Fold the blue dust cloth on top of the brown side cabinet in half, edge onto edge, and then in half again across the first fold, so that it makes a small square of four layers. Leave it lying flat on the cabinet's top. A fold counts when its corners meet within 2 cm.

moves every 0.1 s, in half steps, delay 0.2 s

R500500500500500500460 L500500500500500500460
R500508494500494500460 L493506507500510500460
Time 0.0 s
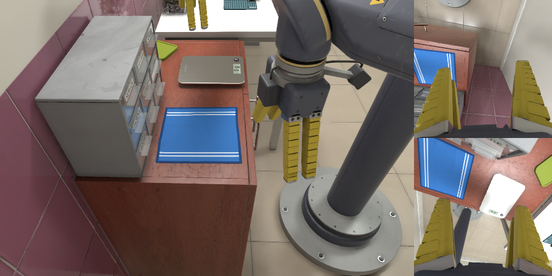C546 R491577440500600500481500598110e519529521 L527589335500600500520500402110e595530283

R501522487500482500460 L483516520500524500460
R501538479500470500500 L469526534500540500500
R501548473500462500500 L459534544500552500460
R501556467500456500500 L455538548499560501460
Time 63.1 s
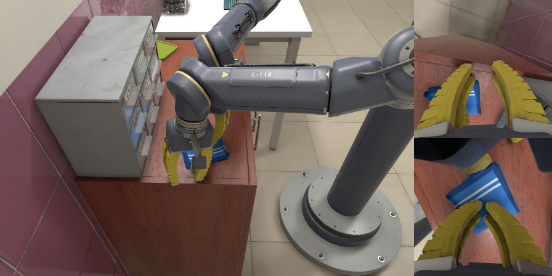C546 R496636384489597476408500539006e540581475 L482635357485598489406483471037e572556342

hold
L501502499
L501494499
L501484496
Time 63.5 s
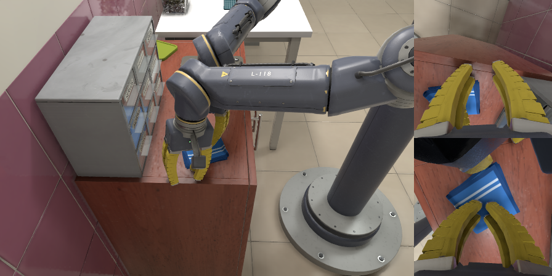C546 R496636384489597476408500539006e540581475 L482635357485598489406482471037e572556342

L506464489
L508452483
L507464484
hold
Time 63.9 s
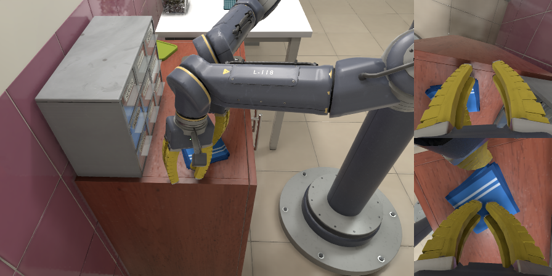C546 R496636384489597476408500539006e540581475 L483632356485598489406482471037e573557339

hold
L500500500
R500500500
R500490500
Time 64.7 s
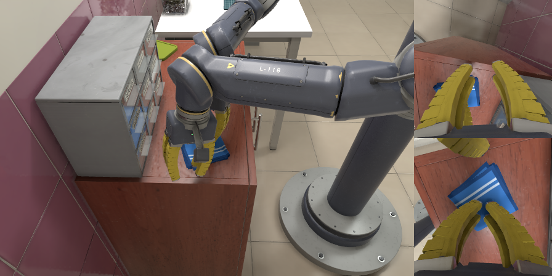C546 R496632384489597476408500539006e539580476 L484627354485598489406482471037e574556335

hold
hold
hold
R499514493 L497504511511500503500
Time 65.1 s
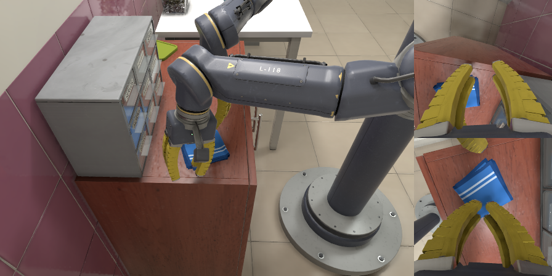C546 R497626388489596476408499539006e537578481 L484627354485598489406482471037e574556335

R494528486 L494508523525500506500
R494536483 L494514528533500510500
R494532486 L493516530534500511500
R497528489 L493518530534500511500
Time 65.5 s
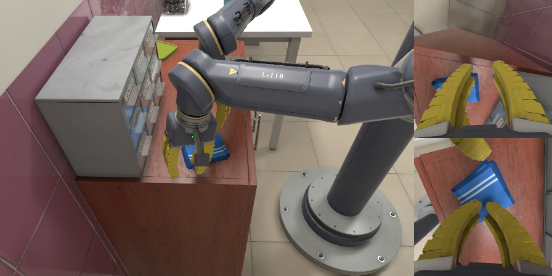C546 R497630386490597476408500539006e538579479 L483628357482598500407483469037e575557334

R497522492 L493518524530500510500
R499516496 L494516517521500507500
R499508499 L497514511513500504500
R500504500
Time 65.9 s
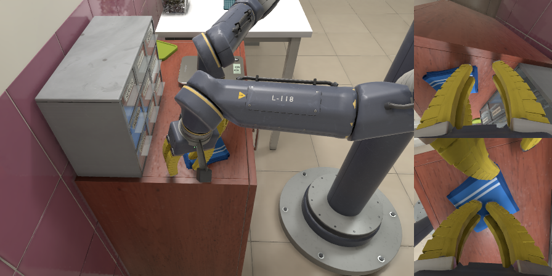C546 R496635384490597476408500539006e539580476 L482632363475595521408484465037e579562332

hold
hold
hold
L500504500
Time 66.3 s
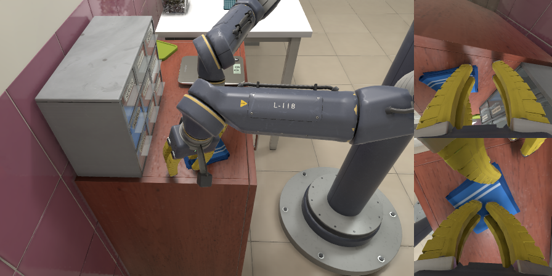C546 R496636383489597476408500539006e539581475 L481633364474593524408484464037e580563332

L500508500
L500508500
L500506500
hold
hold
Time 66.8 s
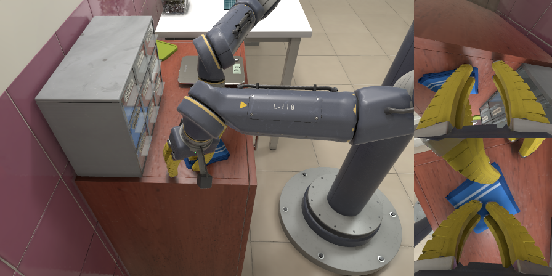C546 R496636383489597476408500539006e539581475 L481634364474593524408484464037e580564333

L496502499
L492502497
hold
L496502499
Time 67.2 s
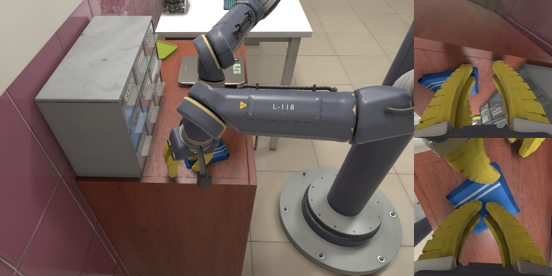C546 R496636383489597476408500539006e539581475 L481634364474594524408484464037e580563333

hold
hold
hold
L494502497
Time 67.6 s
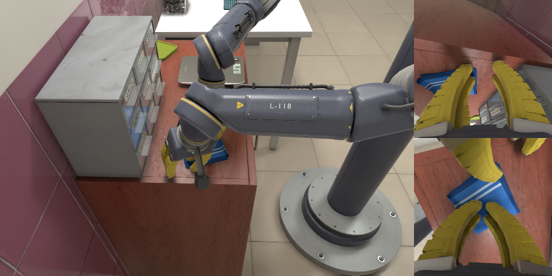C546 R496636383489597476408500539006e539581475 L480634364474594524408484464037e579563334

L489502497
hold
hold
hold
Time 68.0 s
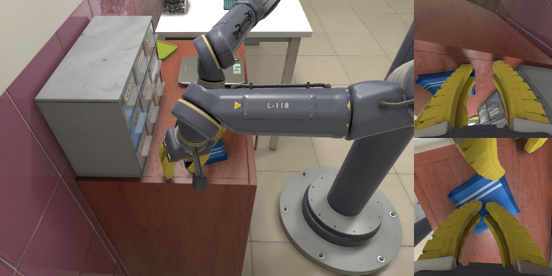C546 R496636383489597476408500539006e539581475 L479634363474594524408484464037e578562335

L496502499
L494502500
L494502500
hold
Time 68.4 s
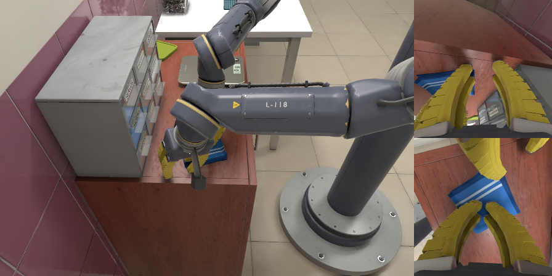C546 R496636383489597476408500539006e539581475 L478634363474594524408484464037e577561336

L499494499
R500500500 L500486497
R500490500 L503474489
R500476503 L507464479
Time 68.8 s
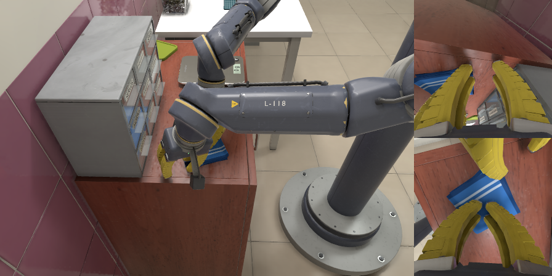C546 R496636383489597476408500539006e539581475 L478634363474594524408484464037e577561336

R504456516 L514460469
R510444527e491490531 L517464466
R508460523 L513478476
hold
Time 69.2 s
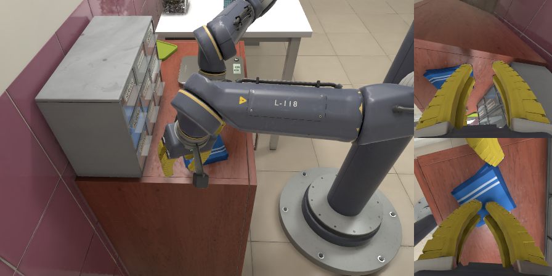C546 R497629386489596476408499539006e538579477 L480626358474594524408484464037e579561330

hold
hold
R510488516503498497540 L516490490500494500500
R521476533507498496540 L535478479500488500540e535510448
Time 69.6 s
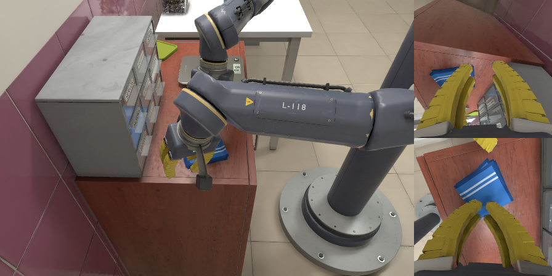C546 R498626387489596476408500539006e538579481 L481625356474593524408484464037e581561326

R530464550510498496540 L554468466500482500540
R537460557513498496540 L561462462501480499540
R541454564514496494540 L565458458501478499539
R542454562514496494540 L566456456501478499500
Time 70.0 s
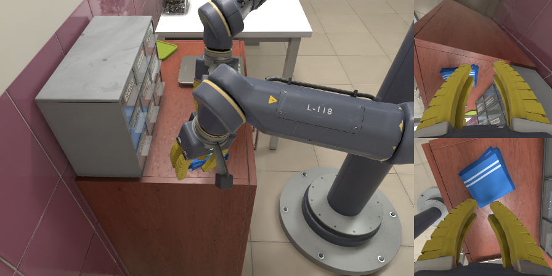C546 R502620395492598481408500538031e536576485 L489620351472593521412483455046e587563317

R540454562513498493529 L569458456501476499500
R541454564514498492500 L569458456501476499500
R541452564516496493500e475452542 L568458458501478499500
R540454562516496493500 L565458458501478499500
